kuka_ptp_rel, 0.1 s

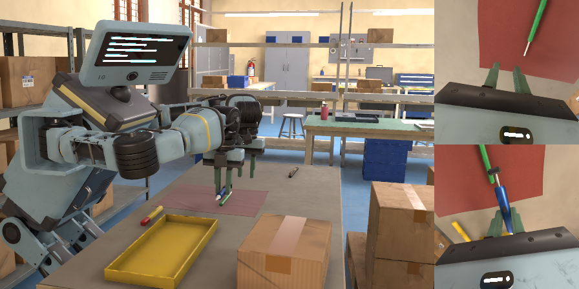R joints 126 29 -79 96 92 -101 -23, 534 -123 73, -1 0 -100, 100 0 -1, 19. L joints 132 23 -89 87 96 -94 -27, 558 91 69, -1 0 -100, -100 2 1, 30. Torso joints 276. Base. Camera 836 -1327 449, -25 95 -19, 97 26 1

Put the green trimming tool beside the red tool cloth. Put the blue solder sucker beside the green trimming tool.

R: PTP_REL {A1 -0.02, A2 -3.09, A3 -0.07, A4 -1.92, A5 -0.36, A6 0.09, A7 1.14}
R: GRIP(0.0)
L: PTP_REL {A1 -0.26, A2 2.03, A3 0.15, A4 -1.05, A5 -0.45, A6 -0.32, A7 -3.07}
L: GRIP(34.0)
